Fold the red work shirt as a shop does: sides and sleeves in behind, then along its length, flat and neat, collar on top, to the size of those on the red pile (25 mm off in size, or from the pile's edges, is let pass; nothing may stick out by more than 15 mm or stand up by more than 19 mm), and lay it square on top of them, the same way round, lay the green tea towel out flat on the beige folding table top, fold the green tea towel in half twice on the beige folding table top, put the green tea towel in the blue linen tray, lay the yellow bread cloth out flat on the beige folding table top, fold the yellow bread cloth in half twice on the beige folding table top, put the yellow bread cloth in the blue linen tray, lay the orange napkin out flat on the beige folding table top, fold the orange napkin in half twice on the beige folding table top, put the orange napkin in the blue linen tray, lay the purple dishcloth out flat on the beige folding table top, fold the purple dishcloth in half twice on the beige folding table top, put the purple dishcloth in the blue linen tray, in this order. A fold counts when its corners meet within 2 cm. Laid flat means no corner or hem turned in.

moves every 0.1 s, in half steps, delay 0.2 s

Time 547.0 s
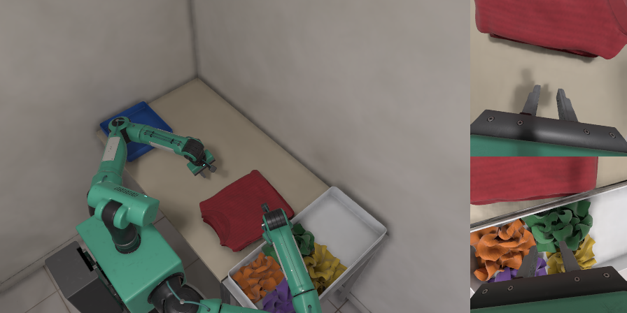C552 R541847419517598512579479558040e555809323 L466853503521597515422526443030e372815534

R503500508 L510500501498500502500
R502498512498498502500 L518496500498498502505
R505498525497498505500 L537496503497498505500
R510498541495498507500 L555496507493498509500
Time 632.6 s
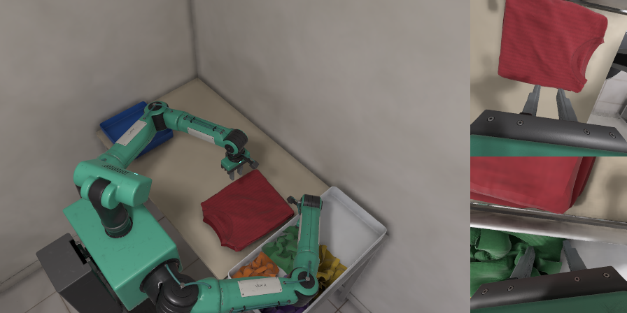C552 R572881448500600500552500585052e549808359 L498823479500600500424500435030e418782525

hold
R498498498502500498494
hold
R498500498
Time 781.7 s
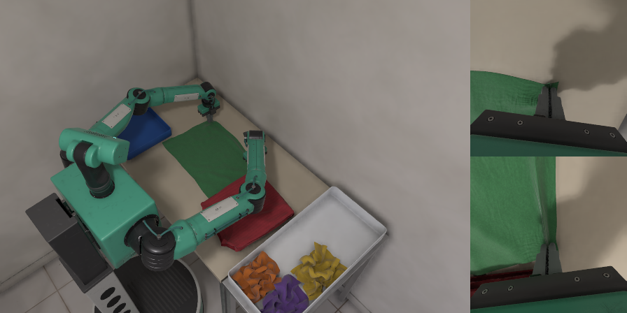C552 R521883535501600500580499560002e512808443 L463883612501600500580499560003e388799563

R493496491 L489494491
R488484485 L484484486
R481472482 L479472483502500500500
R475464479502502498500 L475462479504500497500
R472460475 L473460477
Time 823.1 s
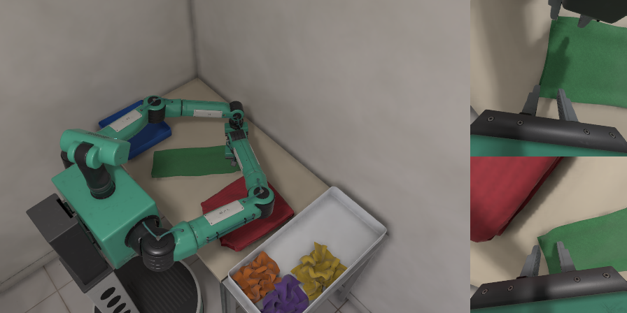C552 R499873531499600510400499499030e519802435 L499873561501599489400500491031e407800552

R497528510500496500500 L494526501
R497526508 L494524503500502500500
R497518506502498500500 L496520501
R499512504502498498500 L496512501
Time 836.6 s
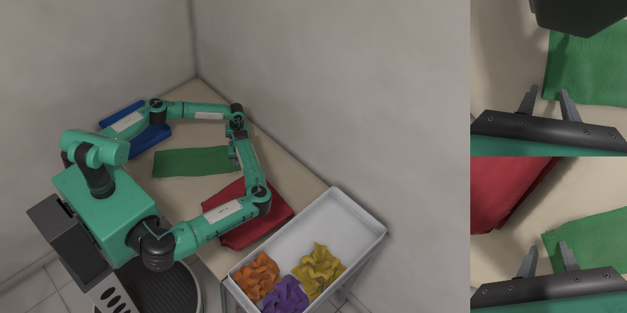C552 R502876534499599510400499496040e517804438 L499876562501599490400500493040e409802550

R497514496497500505500 L496514501503498504500
R495518495497500505500e490494514 L494516499503498504500
R497516496497500505500e490478517 L492516501503498506500
R497508496e492476517 L494512501
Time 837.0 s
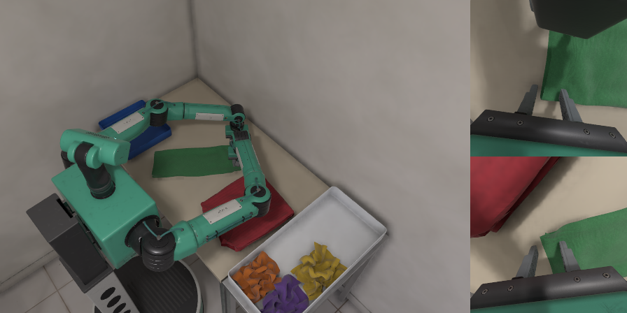C552 R502879534497600508400497496040e516806439 L499879563499600491400498492040e410803549

R497504496 L496510501502500502500
L498502498502500502500
hold
R500498498
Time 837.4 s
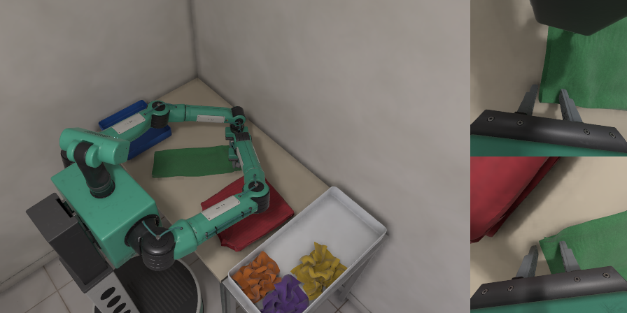C552 R502881534495600507400495496040e516802440 L498882563496600492401495491040e411804547

hold
hold
R498500498 L498500498
R498504498 L498502498
R498506498 L497504496
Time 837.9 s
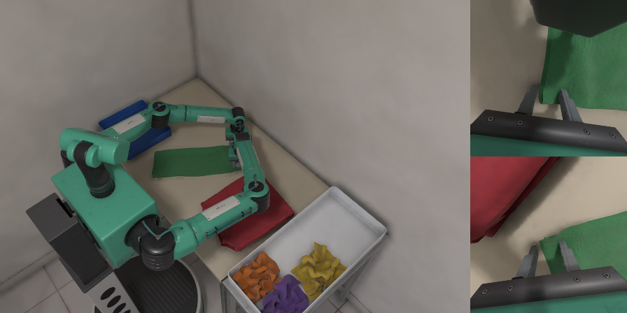C552 R502881534495600507400495496040e516802440 L498882563495600493401495491040e412804547

R498504498 L497504496
R498504498 L497506496
R502504498500502498500
hold
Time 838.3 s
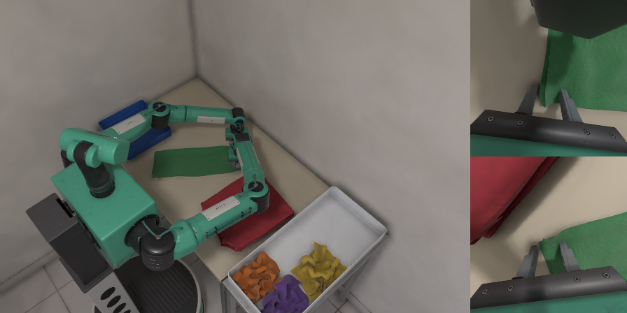C552 R502883534495600507400495496040e515802441 L498883563496600493401495491040e412804547

R502504498
R502504498500500500500
hold
hold
hold
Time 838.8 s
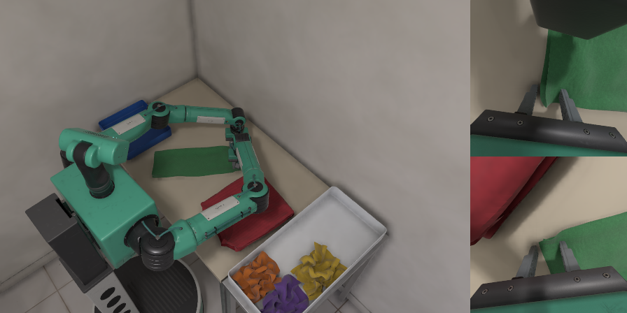C552 R502883534495600507400495497040e515802441 L498883563496600493401495491040e412804547

L498504498498500500500
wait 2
R502504498500502500500
R501504496498508502500 L497506496
R501506496498512502500
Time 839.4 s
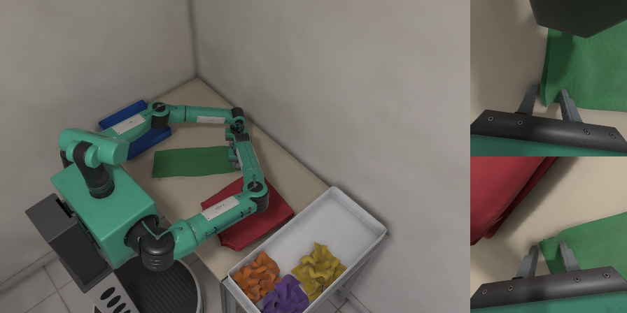C552 R502883534495600507400495497040e515802441 L498883563496600492401496491040e412805547

hold
R499506494500502500496 L495504497500500502496
R497506494
R493506495498500502495 L494504497498500502496
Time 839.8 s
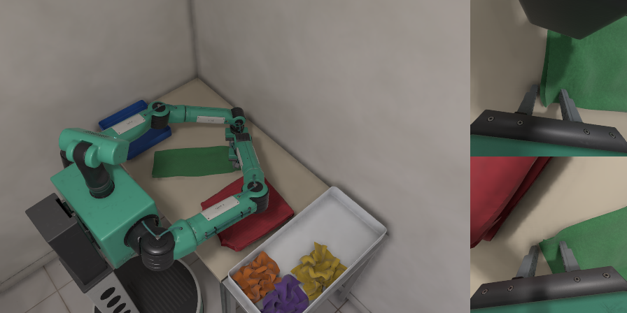C552 R502883534494600507400494503039e515803441 L498883563496600492401496491040e411805547

R491506495 L492506497
R491506495498500502496 L492504497498502502496
R489504495 L489504495
R489504495500500502495 L489504495500500502496
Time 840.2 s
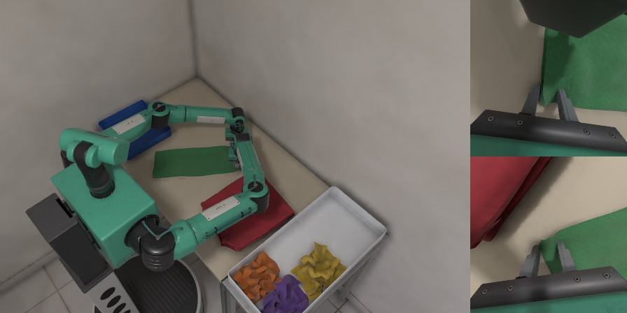C552 R502883534494600507400494502032e515803441 L498883563496600492401495491032e411804547

R489506495 L489506495501500504500
R494506497500500502496 L490504497499500504496
R492504497499500504500 L490506497499500504500
R492504499499500504496 L490506499499500504495
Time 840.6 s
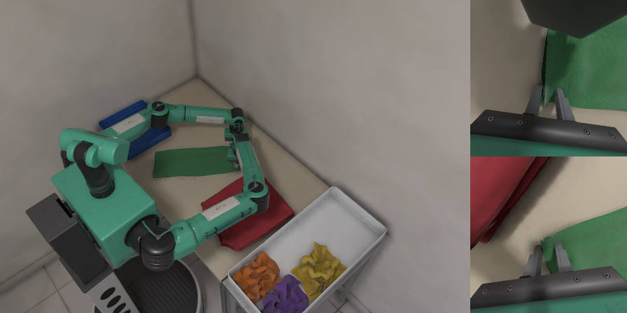C552 R500883534493600507400493502020e515803441 L496883563494600493401494492021e411804548

R492506499499500504500 L488506500
R492506499501500504495 L490506499501500504496
R492504497501500504500 L488506498501500506500
R492504497500500502497 L490504497499500506496
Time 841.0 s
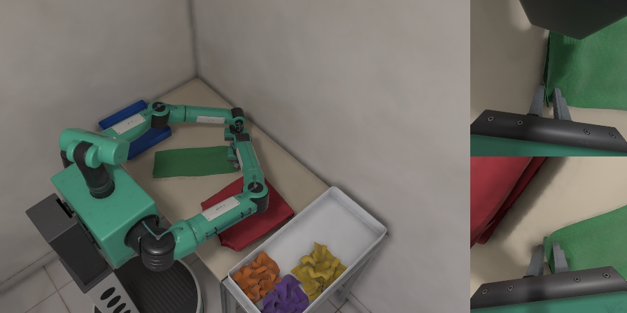C552 R500883534491599506400491503016e515803441 L496883563493599492401492492016e411804548

R492504497 L488504498
R492504499500500500497 L490504499500498502497
R492504499 L490504499
L492506499500500500500
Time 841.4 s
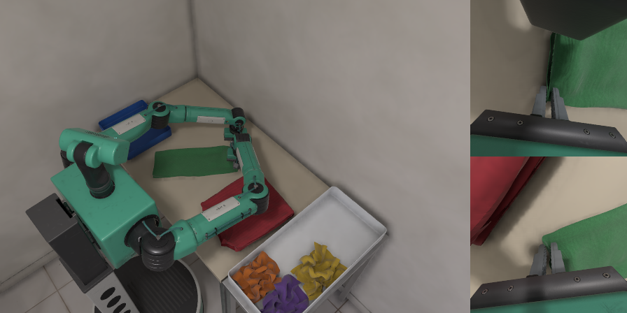C552 R499883534489599506401489502009e515804441 L494883563490599492401489492010e411804547

hold
hold
L496504499
hold
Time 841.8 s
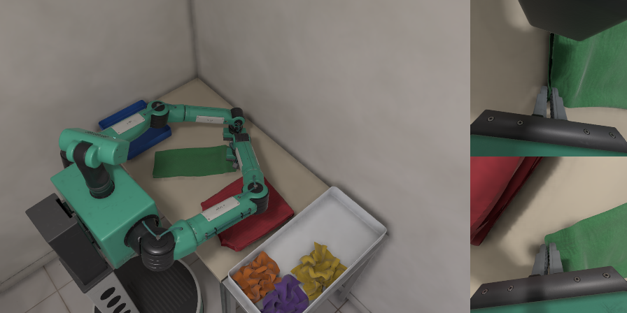C552 R498883534489599506401489503004e515804441 L494882563490599492401489492007e411804548

hold
L496506499
hold
hold
L496504501
hold
hold
L496506499
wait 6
L498504498
hold
hold
hold
L496506499
hold
L496504501
hold
hold
L498506498
hold
hold
L496504499
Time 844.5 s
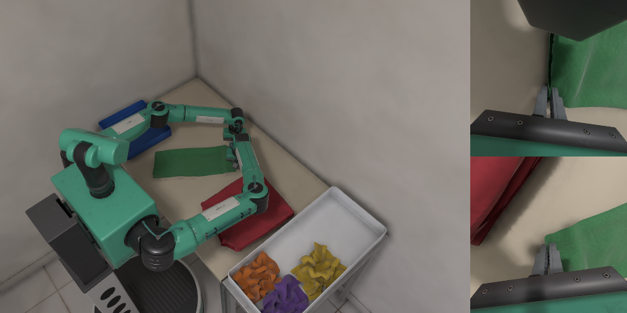C552 R498883534489599506401489503004e515804441 L494883563490599492401489491007e411804548

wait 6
L498506498
hold
hold
R498504498
hold
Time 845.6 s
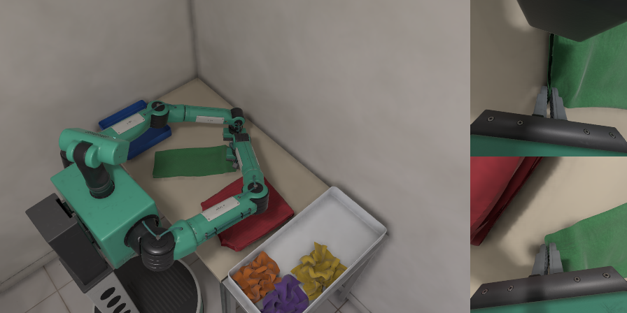C552 R498883534489599506401489503004e515804441 L493883563490599492401489492007e411804548

hold
L496504501
hold
hold
L498506498
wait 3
L496504499
R498506498
hold
hold
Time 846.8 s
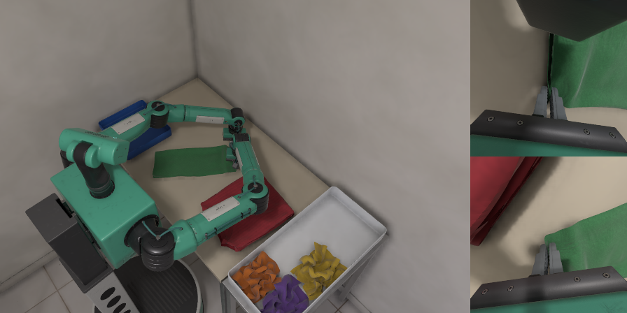C552 R498883534489599506401489503004e515804441 L493883563490599492401489492006e410804548

R494500497 L494500499
R490494497 L490494499500500498500
R481484496500500498500 L482484498
R473472496501502496495 L473472498499500496500
R467460494501502496500 L467462494499500494495
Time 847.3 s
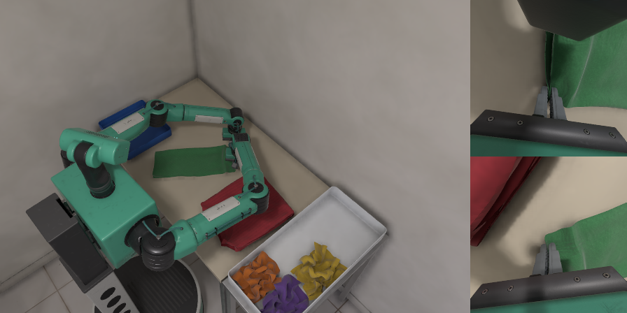C552 R496882534489599506401489503003e515803441 L492882563490599492401490492004e408803551

R465456495501500496500 L463458495499500494500
R463454495501500496500 L463456495499498494500
R463456495501500496500 L463456495499498494500
R463454495501500494500 L463456495499500496500
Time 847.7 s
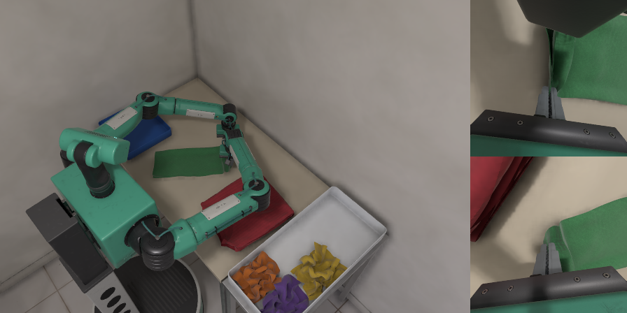C552 R489873533493599507400493503002e516797441 L485873562495600492401494491003e397798558

R463454495 L463454495499500496500
R465456493499500496500 L465454495499500496500
R465456493501500496500 L465456495499500494500
R463458493501500494500 L465458493499500494500
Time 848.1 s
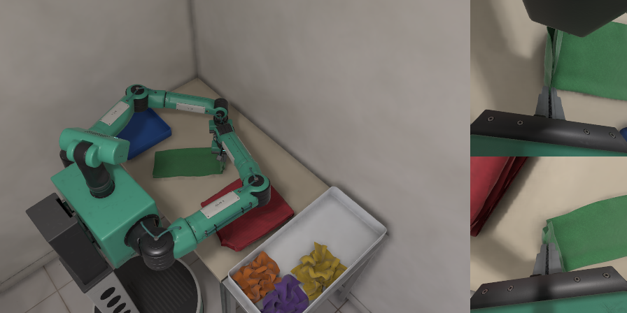C552 R482865532496600508400496503002e516793442 L478866561498600492400497491003e389794563

R460460491499498496500 L461460493499500496500
R459462494499494496500 L461460493500500498500
R459462494499494496500 L461460493500500498500
R459462494499494496500 L459460494500500498500
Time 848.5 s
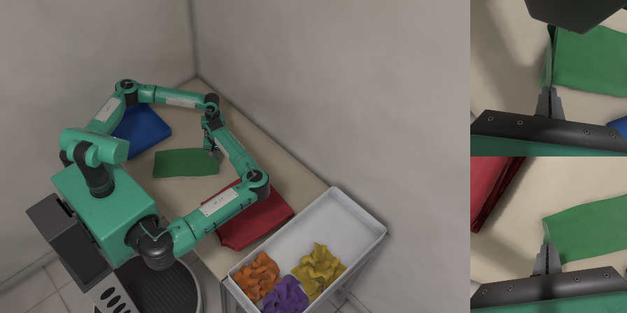C552 R474857531499600508400499502002e515787443 L471857560502600491400501491003e378790567

R461462493501492496500 L459460495499500496500
R459462494501492496500 L459462495
R457464494499492496500 L459464494500500498500
R455466492499492496500 L456464492502500498500
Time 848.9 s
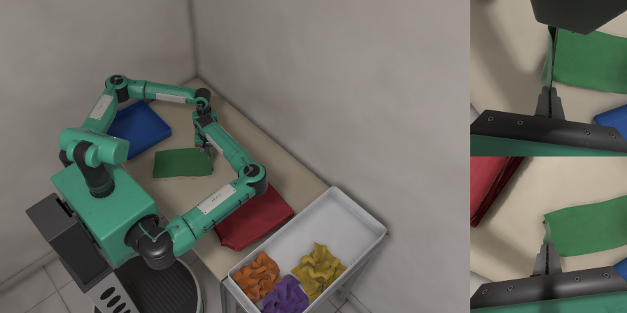C552 R466849531502600509400502497002e512782446 L462849560504600491400504491003e368786569

R455470492499494496500 L456468492501500496500
R453476492501496496500 L455478492499500496500
R453486492501498494500 L451488493499500494500
R448496491501498492500 L449496493501500492500
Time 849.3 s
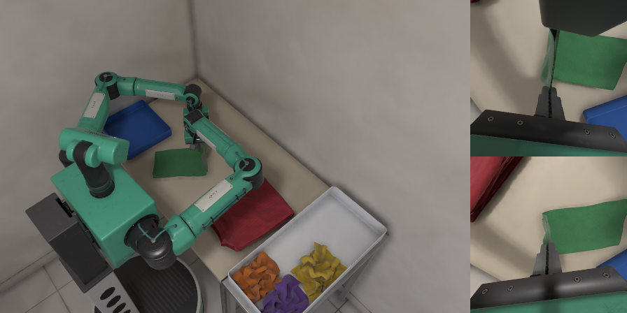C552 R457842530505600509400505492002e509778450 L453843559507599492401506491003e358783571

R446504491501500490500 L448502491501500492500
R447510493501500492500 L450510491501500492500
R451516493501500492500 L451516493501500492500
R456524492501500494500 L455522492501500492500
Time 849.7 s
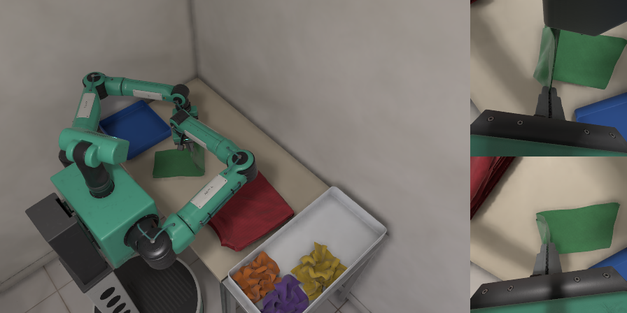C552 R444843529511599509401512492002e501775456 L441843558513599493401512491003e341785571

R456528492501500494500 L456528492501500494500
R458532492501500494500 L458534492499500494500
R461534493501500494500 L461536495499500494500
R461536493 L461536495501500496500
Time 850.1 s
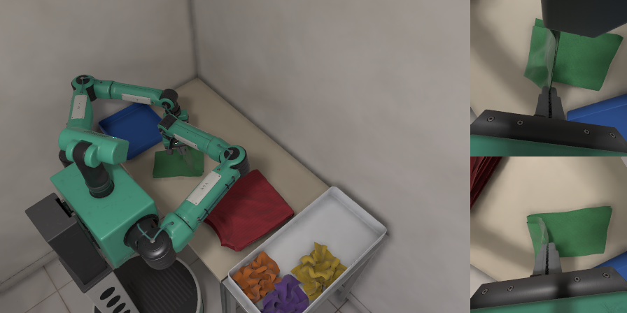C552 R436848528515598510402516492002e497776461 L433848557517598493402517491003e332787570

R459538494499500496500 L461536493501500496500
R460538491501500494500 L461534493501500494500e458506488
R458536492501500494500e459514526 L459536494501500494500
R458536492501500494500 L459534494501500494500
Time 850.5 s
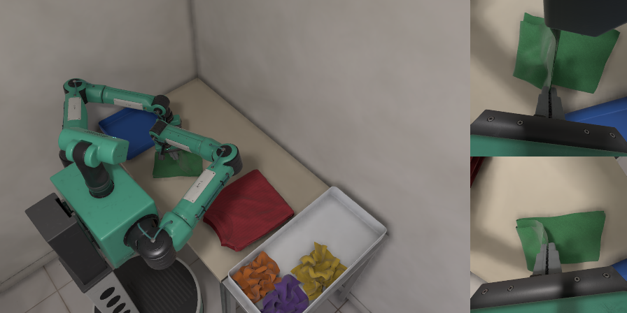C552 R427856527519598510402519492002e490779466 L424856556521598493402520491003e322790568

R461534493 L461536493499500494500
R465534495499498496500 L465532495499500496500
R471526496501500496500 L471526496501500496500
R479518495501500496500 L479518495
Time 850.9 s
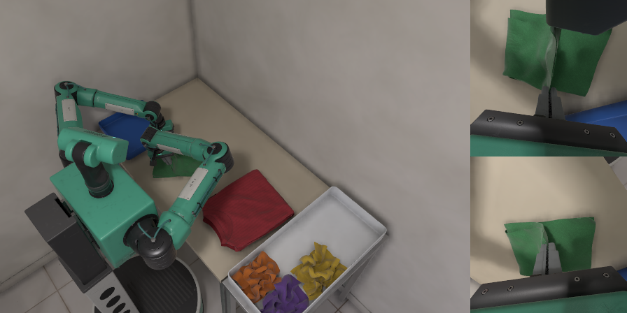C552 R419864526522597510403523492002e482783471 L416864555525597493403524491003e313791565

R485510496 L485510494
L494502497
R499500496
hold
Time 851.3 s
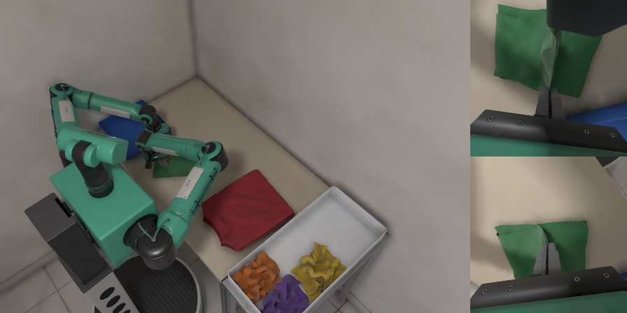C552 R415868526525596511404525492002e476785473 L412868555526596494404526491003e308792562

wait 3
L502498498
hold
L502498498
hold
